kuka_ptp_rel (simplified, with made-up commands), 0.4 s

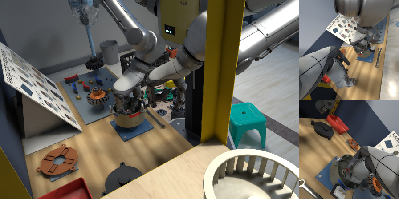R joints 118 10 -105 83 -99 71 -77, 559 149 64, 1 -13 -99, 100 -9 2, 8, tips 16 33 134, 17 66 135, 7 49 68, -11 47 60. L joints 112 93 -123 105 -43 40 131, 550 321 166, 0 0 -100, -58 82 0, 31, tips 13 -18 134, 16 -83 135, 7 -47 80, -11 -44 71. Torso joints 657. Base. Camera 930 704 553, -53 -63 -56, -72 69 -8

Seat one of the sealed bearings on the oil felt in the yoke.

R: PTP_REL {A1 -0.41, A2 -0.74, A3 -0.32, A4 -0.68, A5 0.04, A6 0.24, A7 -0.33}
R: GRIP(0.0)
L: GRIP(30.6)
